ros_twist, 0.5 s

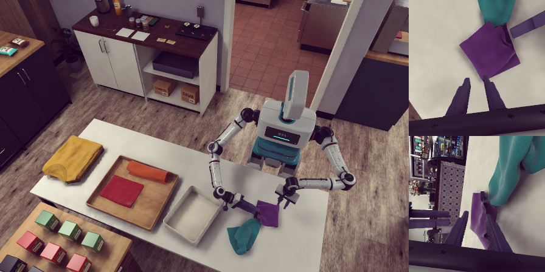R 516 -23 54, -5 93 -36, 2 -36 -93, 40. L 447 119 112, 0 0 -100, -26 -96 0, 32. Base. Camera 1346 -31 1721, -59 -24 -77, -37 93 -1

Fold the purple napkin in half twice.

right_twist: {linear: {x: -0.005, y: 0.021, z: -0.023}, angular: {x: 0.01, y: 0.00, z: 0.07}}
right_gripper: {position: 0.040}
left_twist: {linear: {x: 0.000, y: 0.000, z: 0.000}, angular: {x: 0.00, y: 0.00, z: 0.00}}
left_gripper: {position: 0.032}
cmd_vel: {linear: {x: 0.000, y: 0.000}, angular: {z: 0.000}}
